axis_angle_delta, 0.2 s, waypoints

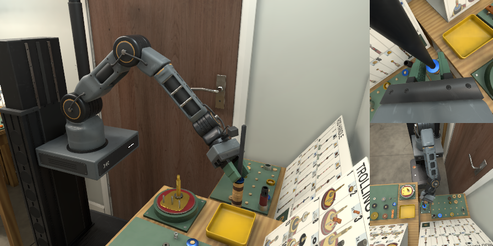R 678 -71 148, 69 -46 -56, -55 -84 0, 30. Base. Camera 762 -742 567, -33 87 -37, 93 36 1

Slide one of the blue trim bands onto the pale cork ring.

position: 0.0 0.0 -0.3; gripper: 4.0
base: 0.0 0.0 0.0
